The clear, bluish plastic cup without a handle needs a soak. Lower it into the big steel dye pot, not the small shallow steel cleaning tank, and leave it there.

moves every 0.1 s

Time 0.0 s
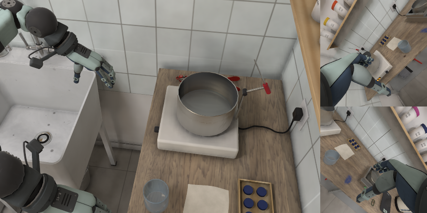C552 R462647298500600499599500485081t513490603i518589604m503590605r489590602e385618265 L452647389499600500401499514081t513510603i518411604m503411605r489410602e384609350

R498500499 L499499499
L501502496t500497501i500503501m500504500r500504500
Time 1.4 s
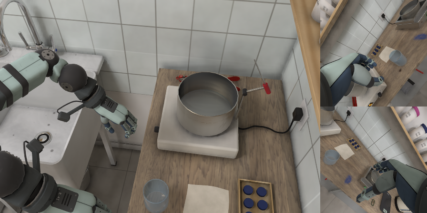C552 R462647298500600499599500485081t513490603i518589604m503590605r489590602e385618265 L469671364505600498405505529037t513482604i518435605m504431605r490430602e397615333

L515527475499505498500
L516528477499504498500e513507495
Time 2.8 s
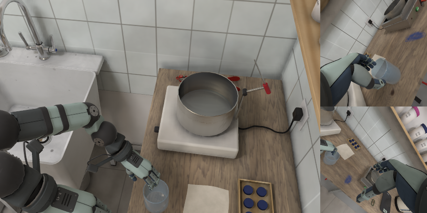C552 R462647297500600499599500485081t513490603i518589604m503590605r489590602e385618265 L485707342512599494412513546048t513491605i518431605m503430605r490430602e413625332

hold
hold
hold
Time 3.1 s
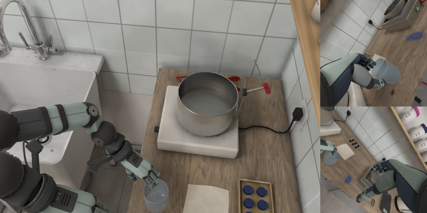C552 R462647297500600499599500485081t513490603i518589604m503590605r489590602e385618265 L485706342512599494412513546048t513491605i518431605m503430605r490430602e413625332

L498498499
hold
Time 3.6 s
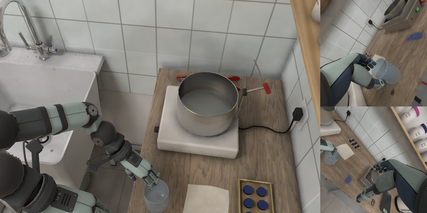C552 R462647297500600499599500485081t513490603i518589604m503590605r489590602e385618265 L485706342512599494412513546048t513491605i518431605m503430605r490430602e412624332

L499506499
L499510499
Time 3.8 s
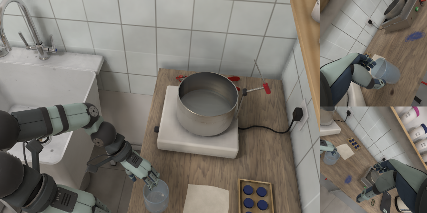C552 R462647297500600499599500485081t513490603i518589604m503590605r489590602e385618265 L485707342512599494412513546048t513491605i518431605m503430605r490430602e413625332

L499512499
L499513499
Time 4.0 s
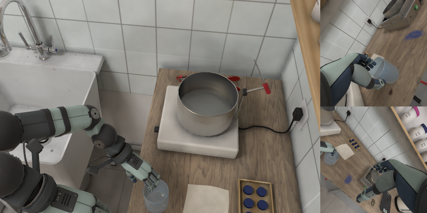C552 R462647297500600499599500485081t513490603i518589604m503590605r489590602e385618265 L485710342512599494412513546048t513491605i518431605m503430605r490430602e414626332

L499513499
L499513499
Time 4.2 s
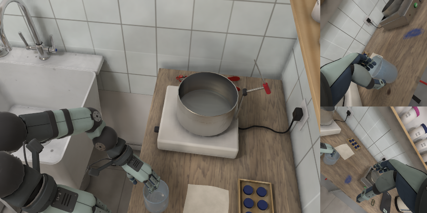C552 R462647297500600499599500485081t513490603i518589604m503590605r489590602e385618265 L485713342512599494412513546048t513491605i518431605m503430605r490430602e416627332

L499512499
L499510499
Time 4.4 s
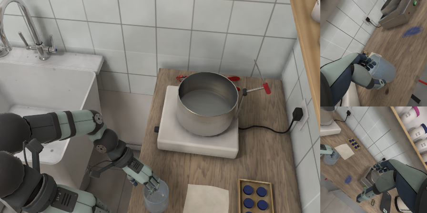C552 R462647298500600499599500485081t513490603i518589604m503590605r489590602e385618265 L485716342512599494412513546048t513491605i518431605m503430605r490430602e418628333

L499508499
L499504500
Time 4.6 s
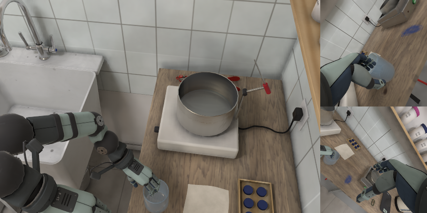C552 R462647298500600499599500485081t513490603i518589604m503590605r489590602e385618265 L485718342512599493412513546048t513491605i518431605m503430605r490430602e419629333

hold
hold
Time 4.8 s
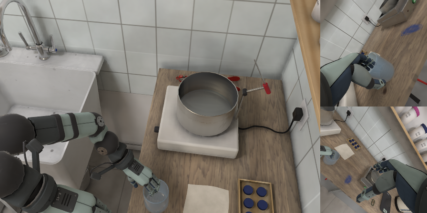C552 R462647297500600499599500485081t513490603i518589604m503590605r489590602e385618265 L485719342512599493412513546048t513491605i518431605m503430605r490430602e419630333

hold
Lt500496500i500504500m500503500r500503500
Lt500495500i500505500m500505500r500505500
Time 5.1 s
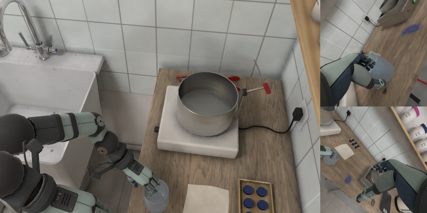C552 R462647297500600499599500485081t513490603i518589604m503590605r489590602e385618265 L485719342512599494412513546047t513490605i518431605m503430605r490430602e419630333

Li500505500r500505500
L498499499t500496500i500505500m500505500r500505500
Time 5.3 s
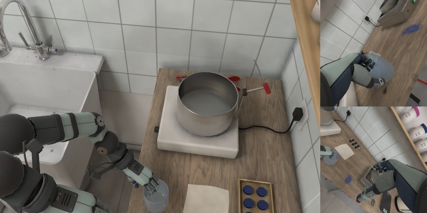C552 R462647297500600499599500485081t513490603i518589604m503590605r489590602e385618265 L485719342512599494412513546040t513487605i518435605m504434605r490434602e419630333

Lt500496500i500505500m500505500r500505500
Lt500496500i500505500m500505500r500505500
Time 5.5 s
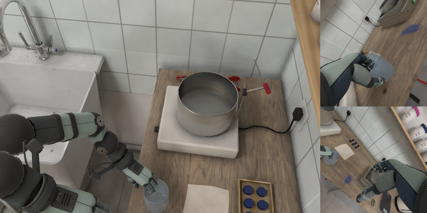C552 R462647297500600499599500485081t513490603i518589604m503590605r489590602e385618265 L485719342512599494412513546033t513484605i518439605m504438605r490437602e419630333

Lt500496500i500505500m500505500r500505500
Lt500496500i500505500m500505500r500505500
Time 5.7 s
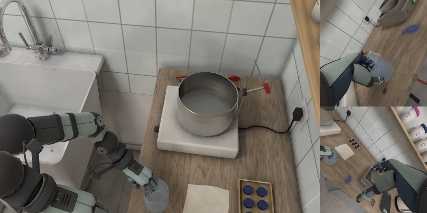C552 R462647297500600499599500485081t513490603i518589604m503590605r489590602e385618265 L485719342512599494412513546028t513482605i518442605m504441605r490440602e419630333

Lt500496500i500505500m500505500r500505500
Lt500495500i500505500m500505500r500505500
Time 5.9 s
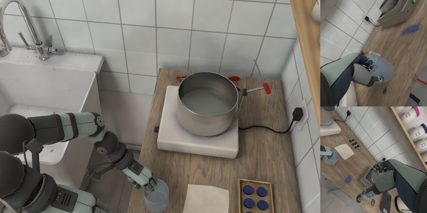C552 R462647297500600499599500485081t513490603i518589604m503590605r489590602e385618265 L485719342512599494412513546023t513480605i518445605m504444605r490443602e419630333

Lt499495500i500505500m500505500r500505500
L499499499t499495500i500505500m500505500r500505500
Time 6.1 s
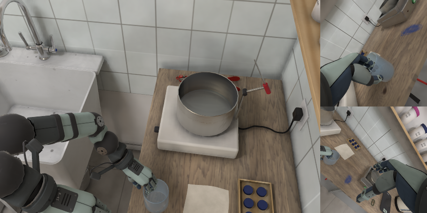C552 R462647297500600499599500485081t513490603i518589604m503590605r489590602e385618265 L485719342512599494412513546017t513477605i518447605m504447605r490446602e419630333

Lt500495500i500505500m500505500r500505500
Lt500495500i500505500m500505500r500505500
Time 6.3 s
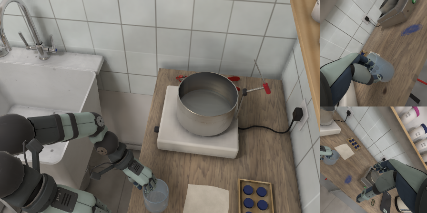C552 R462647297500600499599500485081t513490603i518589604m503590605r489590602e385618265 L485718342512599494412513546012t513474605i518450605m504450605r490449602e419630333

Lt500495500i500505500m500505500r500506500
Lt500494500i500506500m500505500r500506500
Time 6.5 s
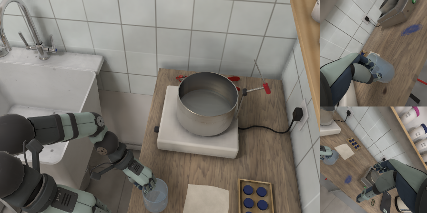C552 R462647297500600499599500485081t513490603i518589604m503590605r489590602e385618265 L485718342512599494412513546006t513471605i518453606m504453605r490452603e419630333

Lt500494500i500506500m500505500r500506500
Lt500494500m500505500r500503500
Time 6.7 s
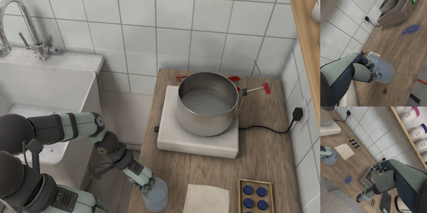C552 R462647297500600499599500485081t513490603i518589604m503590605r489590602e385618265 L485718342512599494412513546002t513470605i518455606m504455605r489455603e419629333

Lt500494498i500505498m500501499r500502499
Lt501485494i499509496m500502498r500503498
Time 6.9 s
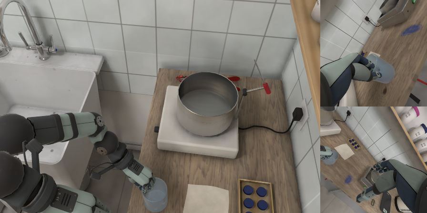C552 R462647297500600499599500485081t513490603i518589604m503590605r489590602e385618265 L485718342512599494412513546001t513469605i518455606m504457605r489455603e419629333

Lt502478489i499513493m500503497r501504498
Lt502477489i499513493
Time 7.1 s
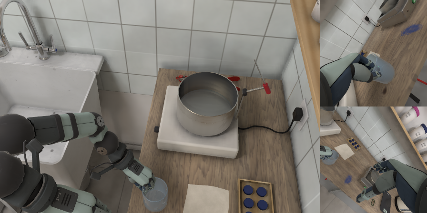C552 R462647298500600499599500485081t513490603i518589604m503590605r489590602e385618265 L485719342512599494412513546000t514468604i519455606m503457604r489455602e419630333

Lt502477490i498515494m500505498
R498498499 L499497499m500504499
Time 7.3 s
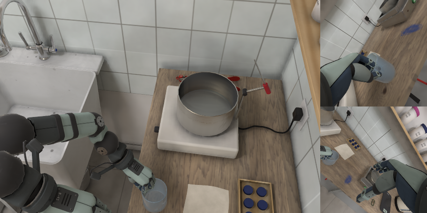C552 R462647298500600499599500485081t513490603i518589604m503590605r489590602e385618265 L485719342512599494412513546000t515469605i522456606m503458604r490454603e419630333

R498494499e502495500 L499493499e502496500
R498488499e502487499 L499487499m501502499e502489500
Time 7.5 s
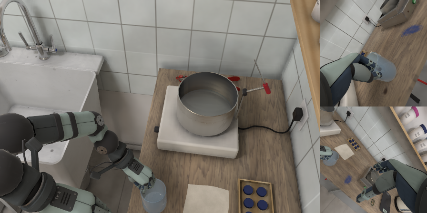C552 R462645298500600499599500485081t513490603i518589604m503590605r489590602e385617266 L485717342512599494412513546000t514470605i522458605m503459604r490454603e419629333

R499481499e502481499 L499480499e502483501
R498476499e501480502 L498475499e500479501
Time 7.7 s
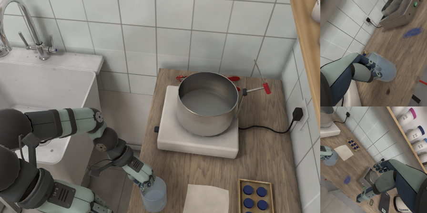C552 R462641298500600499599500485081t513490603i518589604m503590605r489590602e385613265 L485712342512599494412513546000t514470605i522458605m504459604r490454603e419625333

R498471499e500481507 L498470499e498476500
R498474499e501481505 L498473499e499478500
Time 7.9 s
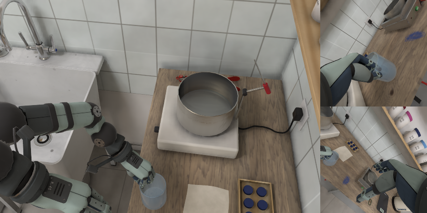C552 R462634298500600499599500485081t513490603i518589604m503590605r489590602e384609267 L485706342512599494412513546000t514470605i522458605m504459604r490454603e418619332

R498476499e502480502 L499476499e501479501
R499479498e502480500 L499478499e502480501
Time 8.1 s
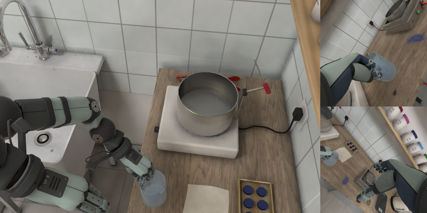C552 R461631298500600499599500485081t513490603i518589604m503590605r489590602e384604267 L485702342512599494412513546000t514470605i522458605m504459604r490454603e418614332

R499479498e502480500 L499477499t501475489i494513494r500506497e501480501
R498479498e501480500 L499478499e501481501
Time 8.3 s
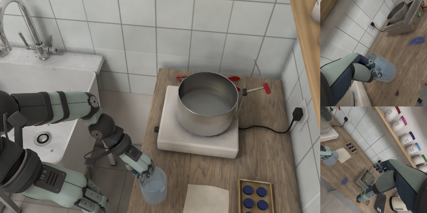C552 R462625297500600499599500485081t513490603i518589604m503590605r489590602e384600267 L485697342512599494412513546000t514469605i519457606m504458604r490455603e418610332

R498480499e502480499 L499479499e502482501
R498479499e502480501 L498478499e502481501
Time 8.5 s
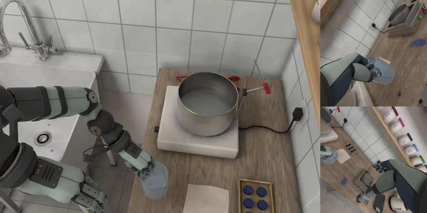C552 R462621298500600499599500485081t513490603i518589604m503590605r489590602e384595267 L485692342512599494412513546000t514467604i516456606m504458604r490457602e418605332

R498479499e502480500 L498479500e502481501
R498478499e501480501 L499478499e501480501
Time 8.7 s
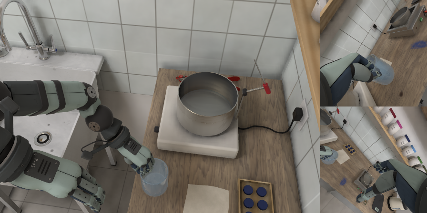C552 R462616298500600499599500485081t513490603i518589604m503590605r489590602e384591267 L485688342512599494412513546000t514467604i516456606m504458604r490457602e418601333

R498478499e502480501 L499477499t500478490i501514494r501502499e501480500
R498479499e502480500 L499477499e501480500
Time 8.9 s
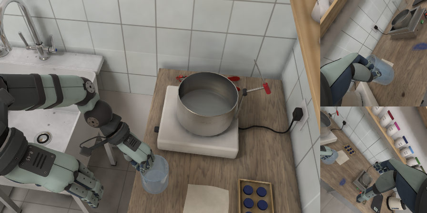C552 R462612298500600499599500485081t513490603i518589604m503590605r489590602e384586267 L485683342512599494412513546000t514467604i514456606m504458604r490457601e418596333

R498482498e502479498 L498481499e503482501
R499486498e503480494 L498486499e505485501
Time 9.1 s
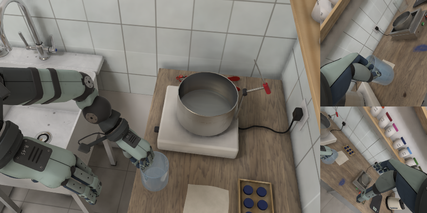C552 R462609298500600499599500485081t513490603i518589604m503590605r489590602e384581266 L485680342512599494412513546000t514467604i514456606m504458604r490457601e418592333

R499493499e503488496 L499492499t500478490m500503498r500501500
Re502498499 L499497499
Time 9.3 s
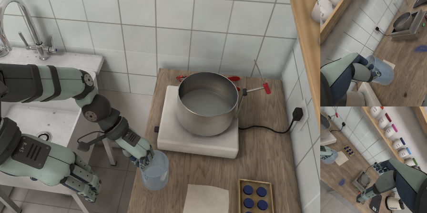C552 R462607298500600499599500485081t513490603i518589604m503590605r489590602e385578265 L485679342512599494412513546000t514467604i514456606m504458604r490457602e419589333

hold
hold
